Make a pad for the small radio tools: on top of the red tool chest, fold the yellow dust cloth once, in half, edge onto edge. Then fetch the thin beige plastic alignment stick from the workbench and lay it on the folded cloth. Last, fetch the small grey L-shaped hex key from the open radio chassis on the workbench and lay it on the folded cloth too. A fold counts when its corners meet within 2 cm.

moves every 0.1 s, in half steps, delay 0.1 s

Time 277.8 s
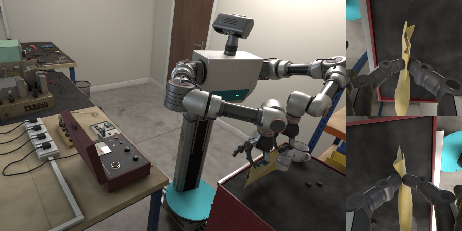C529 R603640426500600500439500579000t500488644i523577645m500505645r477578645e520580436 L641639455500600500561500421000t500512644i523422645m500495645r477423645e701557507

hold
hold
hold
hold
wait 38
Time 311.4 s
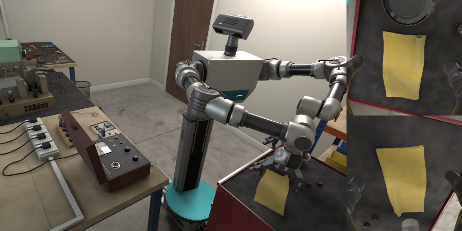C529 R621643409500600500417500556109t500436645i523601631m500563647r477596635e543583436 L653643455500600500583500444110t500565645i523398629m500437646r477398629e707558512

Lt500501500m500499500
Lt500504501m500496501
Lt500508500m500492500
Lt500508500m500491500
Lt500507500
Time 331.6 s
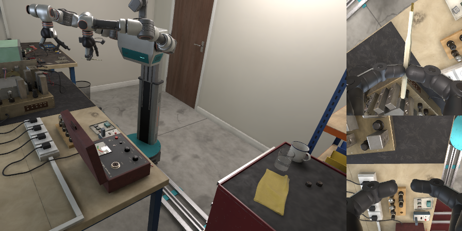C529 R319608620500600500571500571015t500483629i523599632m500515631r477603629e311567702 L389607600499599512505512401000t500511629i523418643m500494630r477415642e471553596

B494485529
B497491517
R500502497
hold
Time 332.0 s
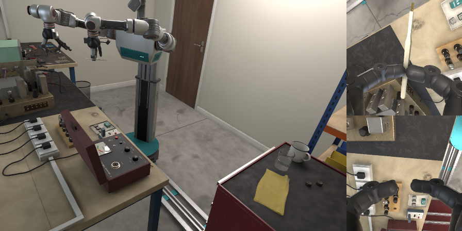C529 R324607614500600500565500576015t500483629i523599632m500515631r477603629e308567694 L394607600498599512513512402000t500511629i523418643m500494630r477415642e478553604

hold
hold
hold
hold
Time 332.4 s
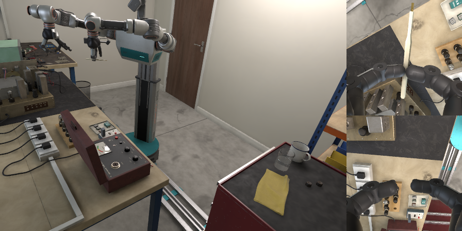C529 R324607614500600500565500576015t500483629i523599632m500515631r477603629e309567694 L394607600498599512512512402000t500511629i523418643m500494630r477415642e478553603

hold
hold
L500500500
hold
R495500503
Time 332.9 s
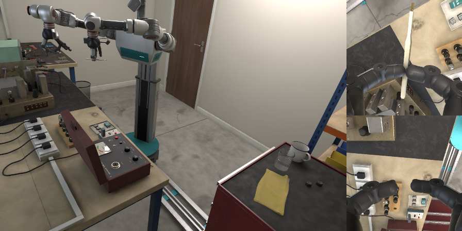C529 R324607614500600500565500576015t500483629i523599632m500515631r477603629e308567694 L394607600498599512512512402000t500511629i523418643m500494630r477415642e478553604

R482502509
R465504518 L500500500
R446508529
R429510538
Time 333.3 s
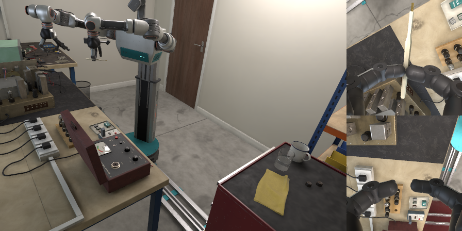C529 R318608617500600500565500576015t500483629i523599632m500515631r477603629e307568697 L394607600498599512512512402000t500511629i523418643m500494630r477415642e478553604

R419510543
R417510543
R417510543
R418514544
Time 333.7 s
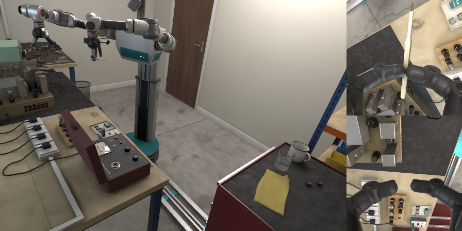C529 R298611628500600500565500576015t500483629i523599632m500515631r477603629e301571709 L394607600498599512512512402000t500511629i523418643m500494630r477415642e478553604

R419520543
R421526541
R426532538
R438532532
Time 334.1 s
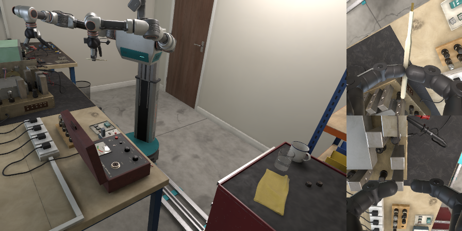C529 R283615636500600500565500576015t500483629i523599632m500515631r477603629e298573715 L394607600498599512512512402000t500511629i523418643m500494630r477415642e478553604

R456524523
R474514513
R491506505
R499502502
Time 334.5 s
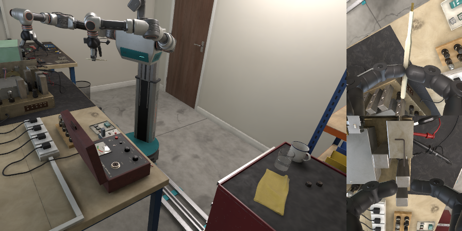C529 R274620641500600500565500576015t500483629i523599632m500515631r477603629e297576720 L394607600498599512512512402000t500511629i523418643m500494630r477415642e478553604

hold
hold
R499516502500502500500
R496532505500504500500
R495554506500508500500
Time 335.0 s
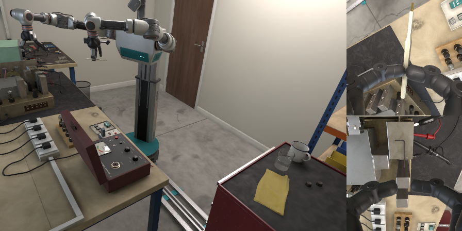C529 R274622641500600500566500575015t500483629i523599632m500515631r477603629e296578721 L394607600498599512512512402000t500511629i523418643m500494630r477415642e478553604

R494568508500510500500e494522513
R495568506e495520509
R496560505500504500500e498516509
R499552502e499516504
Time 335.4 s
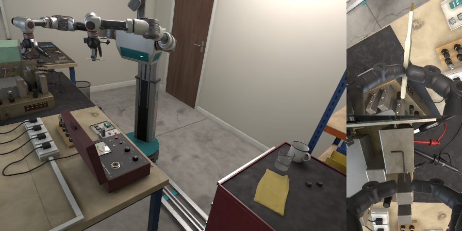C529 R273636643500600500570500572015t500483629i523599632m500515631r477603629e295582723 L394607600498599512512512402000t500511629i523418643m500494630r477415642e478553604

R500544500e499518504
R500532500
R500522500
R500516500
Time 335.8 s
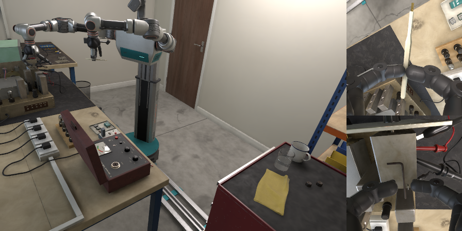C529 R273645643500600500571500571015t500483629i523599632m500515631r477603629e295585723 L394607600498599512512512402000t500511629i523418643m500494630r477415642e478553604

R500514500
R500508500
hold
hold
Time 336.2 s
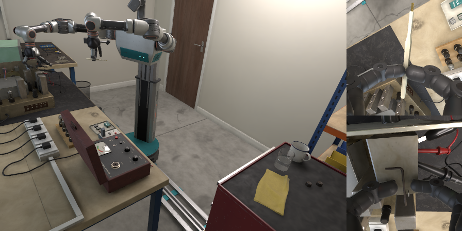C529 R273648643500600500571500571015t500483629i523599632m500515631r477603629e295586723 L394607600498599512512512402000t500511629i523418643m500494630r477415642e478553604

R500504500
R500506500
hold
hold
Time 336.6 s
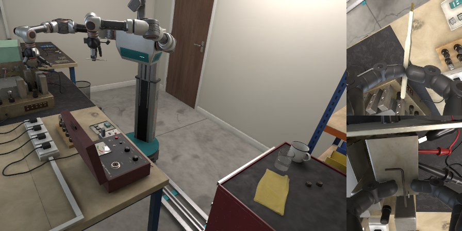C529 R273648643500600500571500571015t500483629i523599632m500515630r477603629e295586723 L394607600498599512512512402000t500511629i523418643m500494630r477415642e478553604

R500504500
R500506500
R500506500
R500506500
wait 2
Rt500504501i500503497m500496501
hold
Rt500504500m500496500
Rt500504500m500495500
